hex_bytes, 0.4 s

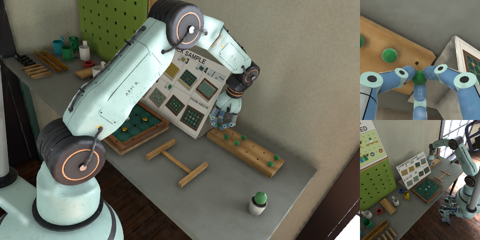R 225 604 824, -13 99 9, -72 -16 67, 15, tips 0 -16 146, 13 7 146, -14 8 146. Base. Camera 678, 7 59 81, 99 -12 0

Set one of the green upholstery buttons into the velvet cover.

A2389E5DC800800800FFA800800800800800800800800800800800800
